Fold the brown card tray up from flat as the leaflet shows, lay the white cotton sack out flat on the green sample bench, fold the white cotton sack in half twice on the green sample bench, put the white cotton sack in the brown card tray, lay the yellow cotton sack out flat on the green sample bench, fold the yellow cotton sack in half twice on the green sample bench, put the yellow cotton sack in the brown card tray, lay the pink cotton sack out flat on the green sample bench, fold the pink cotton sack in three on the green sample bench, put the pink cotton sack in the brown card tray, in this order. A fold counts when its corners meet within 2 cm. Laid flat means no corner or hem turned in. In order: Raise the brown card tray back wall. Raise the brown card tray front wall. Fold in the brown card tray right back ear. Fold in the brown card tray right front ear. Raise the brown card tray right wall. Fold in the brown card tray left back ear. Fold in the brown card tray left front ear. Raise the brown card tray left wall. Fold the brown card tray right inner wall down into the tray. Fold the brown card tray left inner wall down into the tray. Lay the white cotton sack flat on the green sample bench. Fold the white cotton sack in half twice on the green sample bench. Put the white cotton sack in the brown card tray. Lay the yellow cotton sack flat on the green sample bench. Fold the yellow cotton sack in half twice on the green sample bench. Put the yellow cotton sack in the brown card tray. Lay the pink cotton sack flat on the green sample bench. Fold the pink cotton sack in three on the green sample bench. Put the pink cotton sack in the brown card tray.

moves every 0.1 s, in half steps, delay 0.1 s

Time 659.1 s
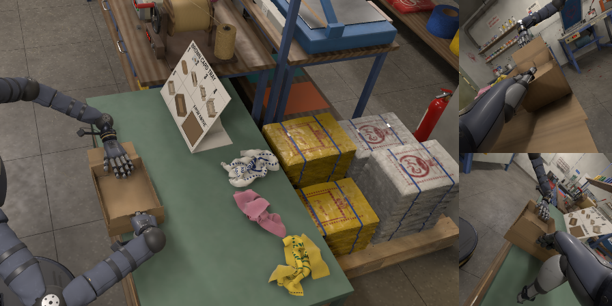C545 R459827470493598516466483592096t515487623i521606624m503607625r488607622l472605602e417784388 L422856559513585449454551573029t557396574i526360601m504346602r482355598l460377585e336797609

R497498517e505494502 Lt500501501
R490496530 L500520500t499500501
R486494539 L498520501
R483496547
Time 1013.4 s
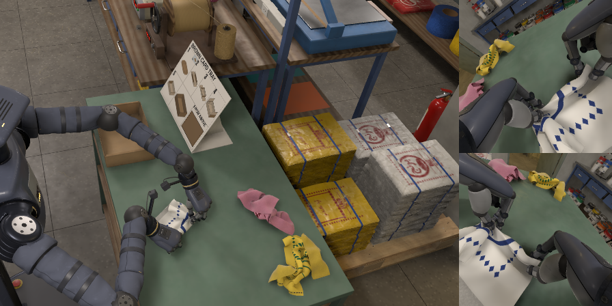C545 R485849481503597524597503475004t516535625i525554627m507554626r490542557l478541552e458800395 L504849508492600496425496567000t516462625i525450626m502453624r490457556l478458551e423784563

R501494502i499519497m499520499l500499503
R501494502i499510498r500500502l500500502
R505494502r500500502l501500502
R514494502m500501500r500500502
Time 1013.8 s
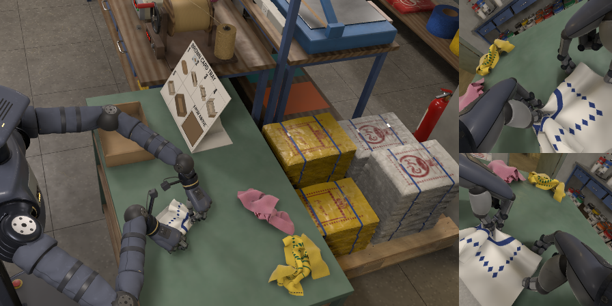C545 R486848481503597524597503475058t515510625i524582626m506583626r490540563l478540557e458799395 L504849508492600496425496567000t516462625i525450626m502453624r490457556l478458551e423784563

R517500503r500500502
R515508503r500500502l500500501
R508510503l500500501
R503510501
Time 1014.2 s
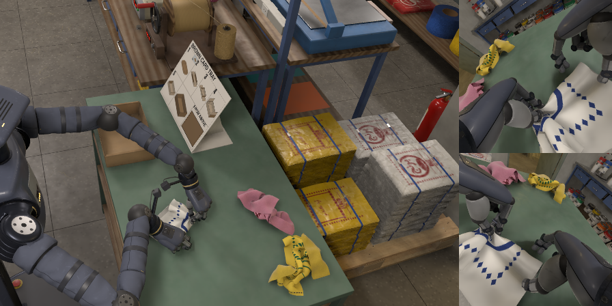C545 R488848482503597524597503475061t515509625i524585625m506584626r490540565l479539558e459799395 L504849508492600496425496567000t516462625i525450626m502453624r490457556l478458551e423784563

R500508500
hold
hold
R500494500
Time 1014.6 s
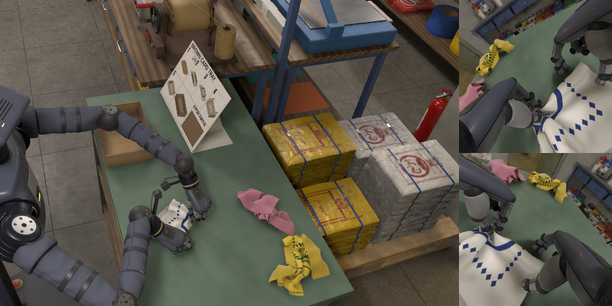C545 R489850482503597524597503475061t515509625i524585625m506584626r490540566l479539559e458800395 L504849508492600496425496567000t516462625i525450626m502453624r490457556l478458551e423784563

R500488500 L500500500t501480492i496508497m503504497r500500501l500500501
R500482500 L500498500t500498497i500494500m503491500r500501504l501502503
R500476500 L500496500t499515499i499481500m502478501r500502508l501502507
R500474500500498500500 L500496500t498520500i500479500m502476501r500501505l501502507
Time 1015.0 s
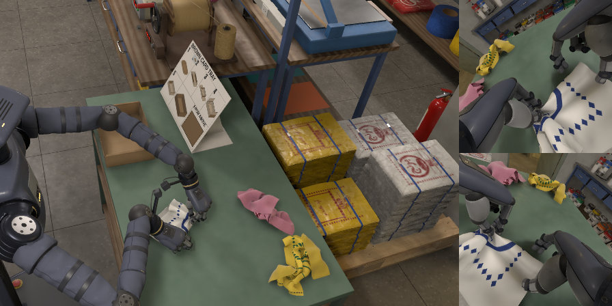C545 R489848482503597524597503475061t515509625i524585625m506584626r490540566l479539559e459799395 L504849508491600496426496567000t517461624i525447626m505450624r490458557l478459552e423784563

R498476496500496500500 L500494500t499520501i500481499m501481501
R495476489498486496500 L498484501t500509500i499491499m501492500r500500502
R491474482498474492500e489474461 L497474499i499497499m500498500l500500501e501476506
R489476474496464488500e481468445 L499466498i499500500r500500502
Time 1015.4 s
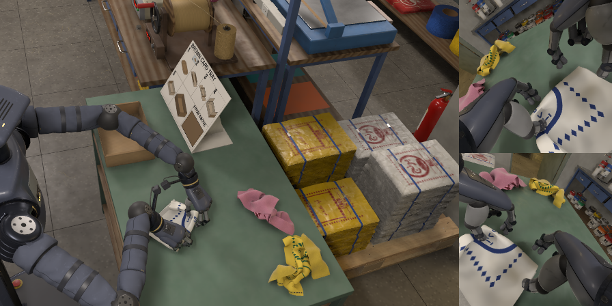C545 R489842481503597524598502480061t515509625i524585625m506584626r490540566l479539559e458797393 L504847508492600496426496567040t515481624i524426625m506425625r490459563l479461559e423783564

R487476471495458487500 L500460500r500500502
R485478470495456487500 L497460499
R483480471495456487500 L493464499499498498500r500501501
R475490472495456487500 L477476494499494494500
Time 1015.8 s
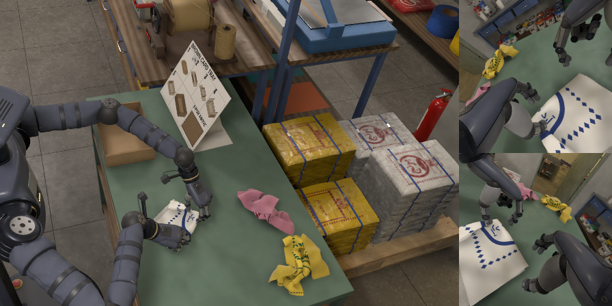C545 R486837475506597522599492510061t515509625i524585625m506584626r490540566l479539559e453790380 L503839507492600497426496567041t515481624i524426625m506425625r490459565l479461560e423777565

R467502474497458486500 L459488490497490490500
R461512477497458486500 L443498484495488487500
R460516478495456487500 L437502483495488485500e473452543
R460518478495456487500 L434506480495486485500e476452532
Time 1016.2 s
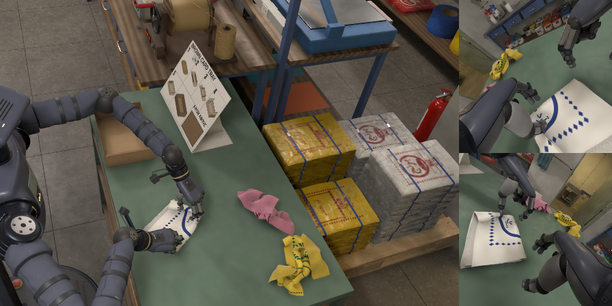C545 R479837469509597521589483541061t515509625i524585625m506584626r490540566l479539559e443786368 L496836505499600494421503561041t515481624i524426625m506425625r490460566l479461560e418771574

R460518478495456487500 L432506481495486485500e476476532
R459518476496458488500 L431506479495488485500
R460516478496458488500 L436506481495486485500
R467514483497466490500 L450504485494488488500
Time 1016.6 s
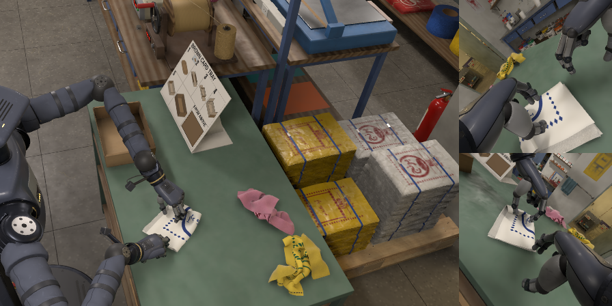C545 R471841464512597521569477569061t515509625i524585625m506584626r490540566l479539559e433782360 L482837501512599491417515554041t515481624i524426625m506425625r490460566l479461560e413766582

R477510489498476492500 L465502489495492491500
R488506495500486496500 L483502493
R496504497500496500500
L501500502500500500500
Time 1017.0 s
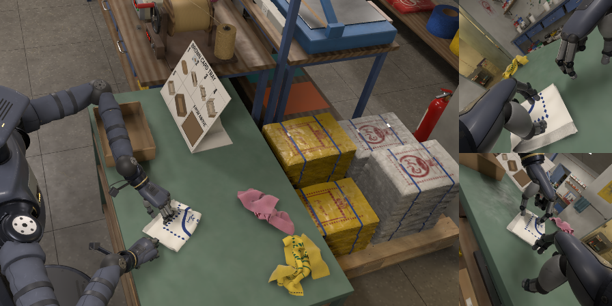C545 R465843462514596522552474581061t515509625i524585625m506584626r490540566l479539559e428779356 L473838498520597489415522547041t515481624i524426625m506425625r490460566l479461560e410775586

L501500502
R500498500
hold
hold
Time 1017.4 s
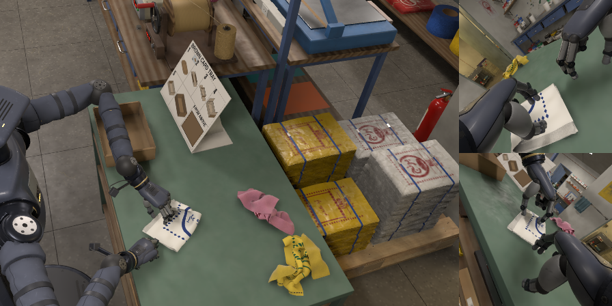C545 R465843462514597522553474581061t515509625i524585625m506584626r490540566l479539559e428779356 L474838499520597489415523547041t515481624i524426625m506425625r490460566l479461560e410775586

Rt516508501i500510499m500504501r500499501
Rt543531493i501528494m500516501r499500517l500499506
Rt554555477i502545483m500541496r496526548l496507530
Rt536570460i502541479m499554484r493579546l487541544
